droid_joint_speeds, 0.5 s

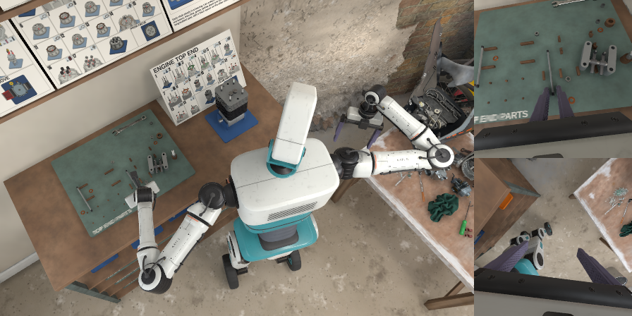R joints 72 109 -55 135 -63 105 -119, 196 -388 179, -18 10 -98, -50 -87 0, 128. L joints 104 134 -118 135 -124 57 30, 274 518 26, 47 18 -87, 35 -94 0, 19. Torso joints 400. Base. Camera -367 295 1465, 43 -14 -89, -27 -96 2

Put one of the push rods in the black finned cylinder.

[0.00, 0.00, 0.00, 0.00, 0.00, 0.00, 0.00, 0.00, 0.00, 0.00, 0.00, 0.00, 0.00, 0.00, 0.00, 1.00, 0.000, 0.000, 0.000, 0.000]
